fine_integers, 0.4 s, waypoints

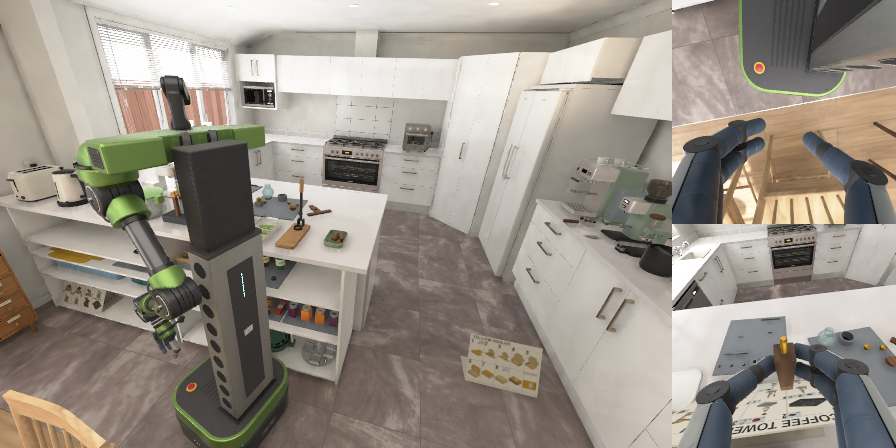R 629 -570 1299, 19 -80 -58, -97 -23 1, 13, tips 0 -15 144, 12 16 146, -12 16 146. L 36 219 682, 0 0 -100, -100 0 0, 40, tips 0 29 145, 12 -28 146, -12 -28 146. Base. Camera -915 584 1675, 44 -78 -44, -86 -51 4
62880,-57027,129920,18653,-14632,9622,1333,0,-1451,14389,1152,1594,14624,-1152,1590,14625,3645,21874,68164,-22232,22178,76,3962,0,2881,14504,1151,-2791,14640,-1152,-2790,14641,0,0,0

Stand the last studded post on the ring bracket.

66039,-40490,131911,18733,-14593,9552,13,0,1110,13035,1152,-894,13427,-1152,-899,13428,3628,21877,68162,-22235,22179,70,3989,0,2906,14509,1151,-2730,14655,-1151,-2730,14655,6,2,-1
